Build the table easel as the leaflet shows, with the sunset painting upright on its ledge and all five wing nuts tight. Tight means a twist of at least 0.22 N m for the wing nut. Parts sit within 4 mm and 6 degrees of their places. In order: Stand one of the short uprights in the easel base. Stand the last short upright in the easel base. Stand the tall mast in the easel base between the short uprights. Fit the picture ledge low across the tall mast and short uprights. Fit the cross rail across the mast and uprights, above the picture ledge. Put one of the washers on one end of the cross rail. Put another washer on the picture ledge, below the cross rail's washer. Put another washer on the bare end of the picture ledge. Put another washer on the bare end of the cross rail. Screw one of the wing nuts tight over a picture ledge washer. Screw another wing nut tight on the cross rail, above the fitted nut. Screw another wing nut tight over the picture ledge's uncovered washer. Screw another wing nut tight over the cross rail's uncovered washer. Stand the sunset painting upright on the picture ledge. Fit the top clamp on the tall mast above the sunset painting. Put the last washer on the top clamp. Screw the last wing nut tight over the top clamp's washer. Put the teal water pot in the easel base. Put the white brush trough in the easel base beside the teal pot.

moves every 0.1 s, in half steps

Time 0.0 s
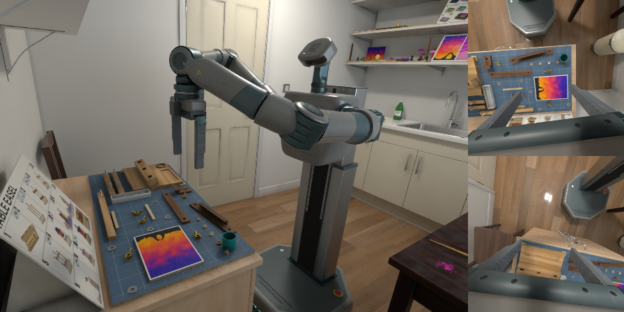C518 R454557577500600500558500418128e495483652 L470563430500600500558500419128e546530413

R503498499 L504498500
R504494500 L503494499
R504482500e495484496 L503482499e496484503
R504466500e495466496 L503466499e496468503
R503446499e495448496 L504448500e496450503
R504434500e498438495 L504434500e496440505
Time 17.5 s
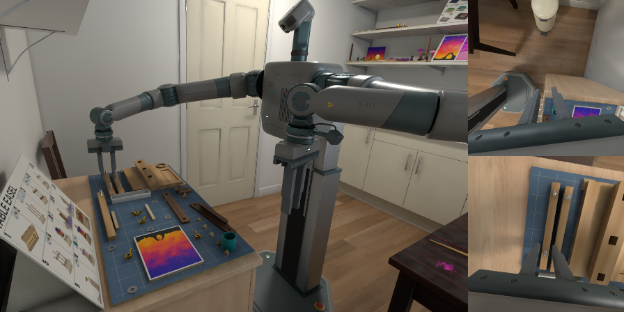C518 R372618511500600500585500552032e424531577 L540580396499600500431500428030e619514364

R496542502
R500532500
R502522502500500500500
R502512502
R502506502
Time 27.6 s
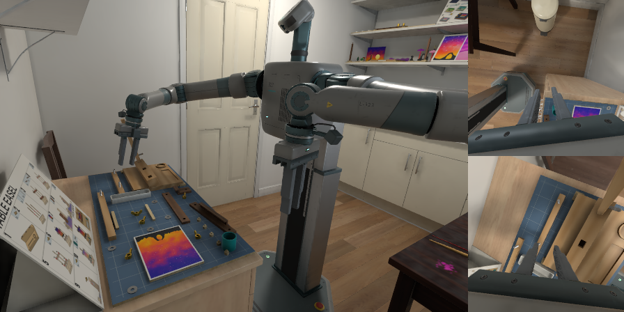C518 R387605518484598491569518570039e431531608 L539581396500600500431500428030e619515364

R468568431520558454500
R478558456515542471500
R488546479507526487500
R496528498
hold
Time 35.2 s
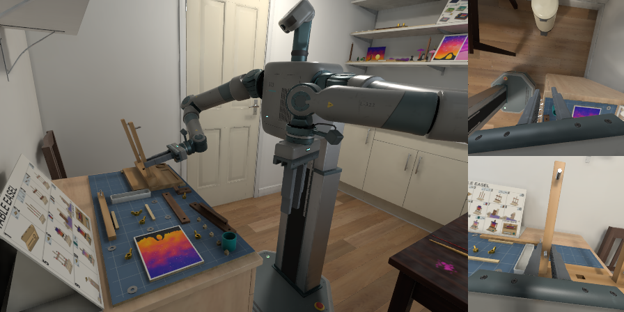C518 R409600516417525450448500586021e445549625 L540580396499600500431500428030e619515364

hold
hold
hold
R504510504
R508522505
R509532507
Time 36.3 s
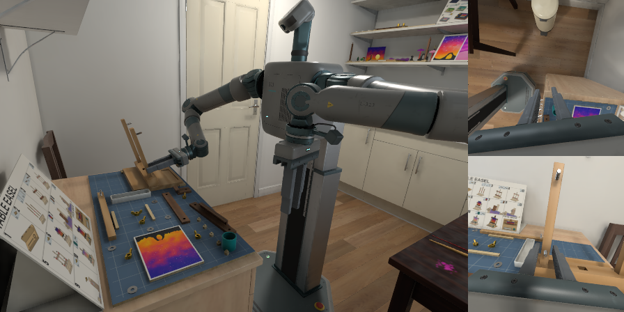C518 R410606517417525450448500586033e446552625 L540580396499600500431500428030e619515364

hold
R504498502
R515494509
R530490519
R556482531
R573476537498500500500
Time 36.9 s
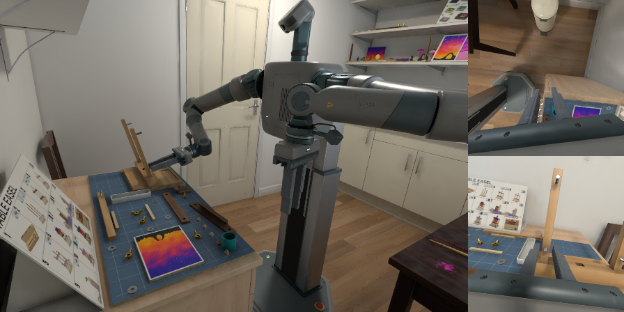C518 R416604520417525450448500585033e447552627 L540580396499600500431500428030e619515364

R580474527487504493500
R574472504471510483500e508524497
R555476465450516472500e497544464
R532480429437520462506e488560435
R505488392428524454500e480570406
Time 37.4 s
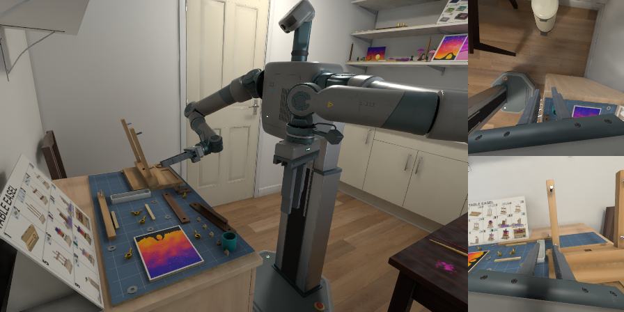C518 R428600516417525450458531585039e449558625 L540580396499600500431500428030e619515364

R483494370426526445500
R466502357438530434500
R457508352453532424500
R453514353467534415500
R452518355480534410500e450494343
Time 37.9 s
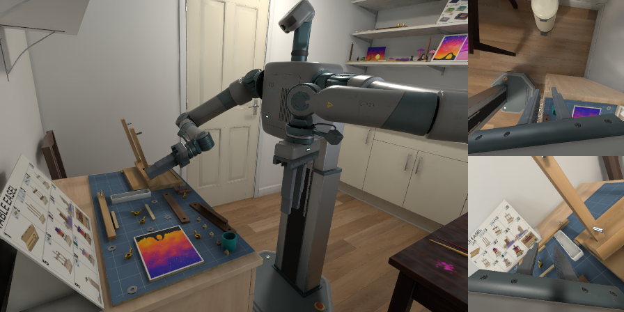C518 R419602487424547456504571570039e443569599 L540580396500600500431500428030e618515364

R452520359490538409500e452480333
R454520363498540409500
R457518374506540412500
R462516382511538419500
R467514399514534427500
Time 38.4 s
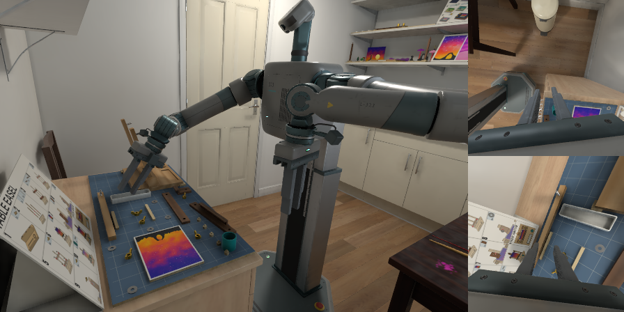C518 R409606459455586475562550560039e435564564 L540581396500600500431500428030e619515364

R473514413517528439500
R476512426519524447500
R478512436518520453500
R481512446520516460500
R484512458519510466500
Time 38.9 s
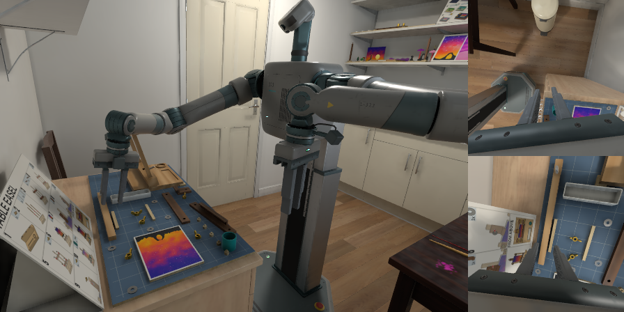C518 R404609444487599492583515553039e438554533 L540581396499600500431500428030e619514364

R489512467519504470500
R492518481514502477500
R497522492
R498520502
hold
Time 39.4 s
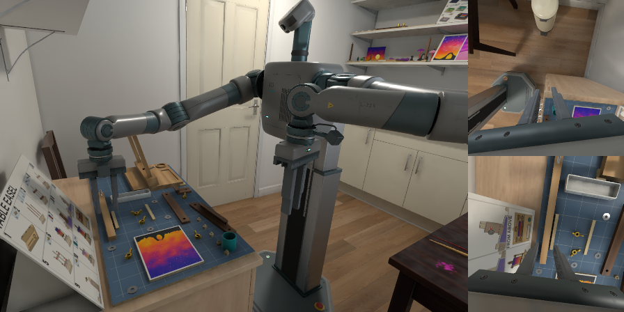C518 R403613440500600500585500552039e443546516 L540581396499600500431500428030e619514364

R499504506
hold
R502500504500500500500
hold
hold
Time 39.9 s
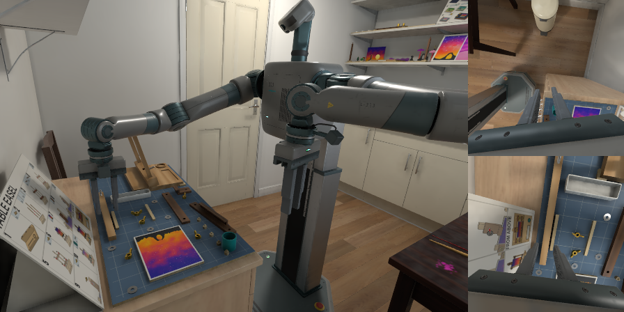C518 R403614440500600500585500552039e443546516 L540581396499600500431500428030e619514364

hold
hold
hold
R502496504
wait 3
R500516504
R500534504
R500548504
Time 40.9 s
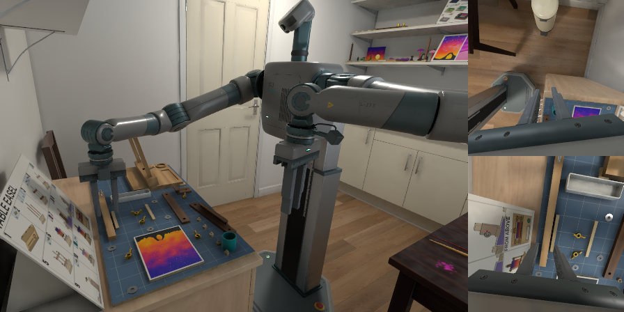C518 R403617440500600500585500552039e444547516 L540581396499600500431500428030e619514364

R502548504
R502538502
R502526502
R502512502
R502506504
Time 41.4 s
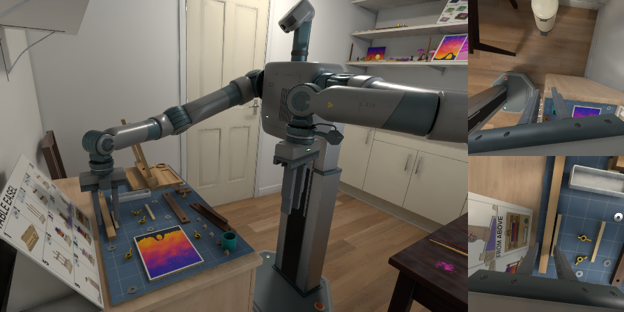C518 R403623440500600500585500552039e446550514 L540581396499600500431500428030e619514364

hold
R502500504
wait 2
R502498502498500500500
R502500502
R502502502
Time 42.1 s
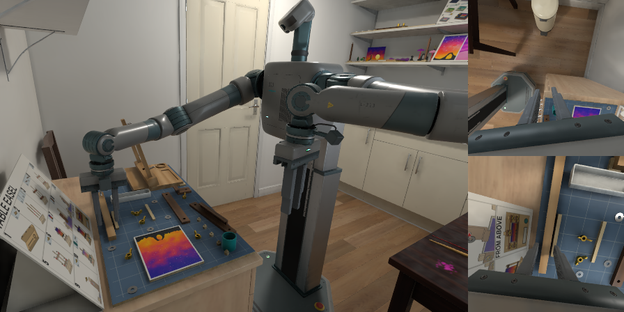C518 R403624440500600500585500552039e446550514 L540581396499600500431500428030e619514364

R502506504
R504508502
R502512504
R502510502
hold
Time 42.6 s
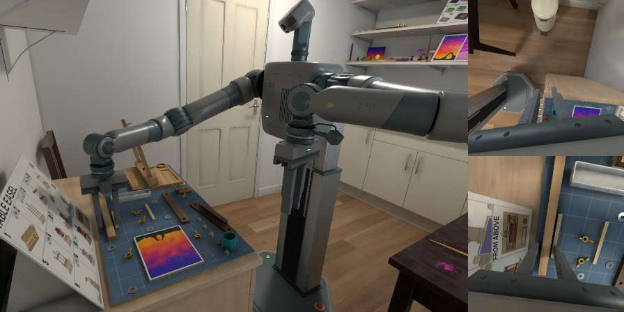C518 R403626440500600500585500552039e446551514 L540581396499600500431500428030e619514364

R502502502
hold
hold
hold
R502496504500500500461
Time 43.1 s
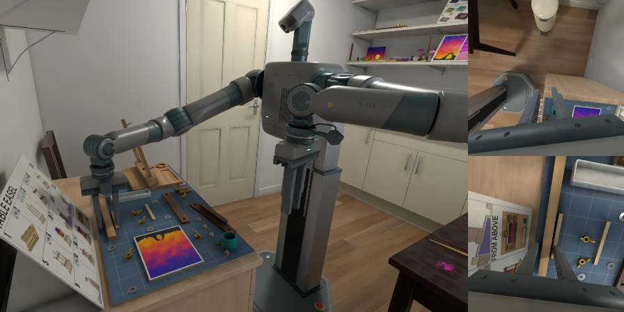C518 R403627440500600500585500552039e447551514 L540581396499600500431500428030e619514364

hold
hold
hold
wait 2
R502478504500500502500
R500456504498500504500
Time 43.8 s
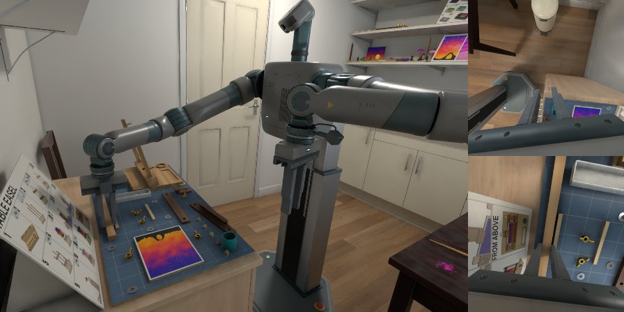C518 R403626440500600500585500552021e446551514 L540581396499600500431500428030e619514364

R493426507493500511500
R487404513488500521500
R478390522481500530500e450500592
R471376532477500538500e446494610
R464366543472500546500e447492620
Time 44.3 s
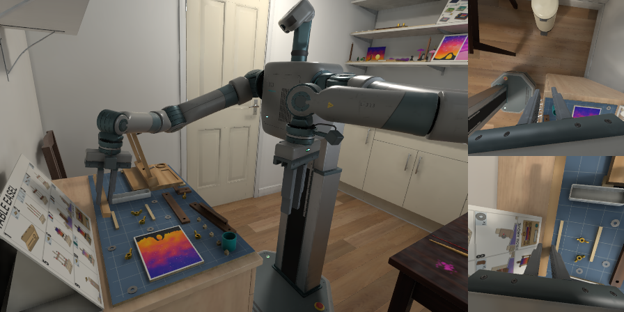C518 R399605443481597489583522551021e438551530 L540581396499600500431500428030e619514364

R457356554467498553500
R452350566467494559500
R447346578468484567500
R446346588475476576500
R447352598485466585500
